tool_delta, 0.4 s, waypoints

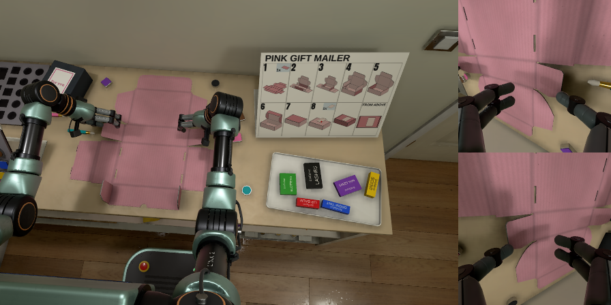R -112 942 427, -45 89 13, -89 -45 2, 61, tips 0 -41 137, 12 37 138, -12 38 138. L -392 942 447, 46 88 6, -88 46 12, 62, tips 0 41 137, 12 -38 138, -12 -38 138. Base. Camera 1004, 0 94 34, 100 0 0

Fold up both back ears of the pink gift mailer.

R500503500499500500483t500508499i500500499m500500500 L500493502502500500483t500491499i500500500m500500500
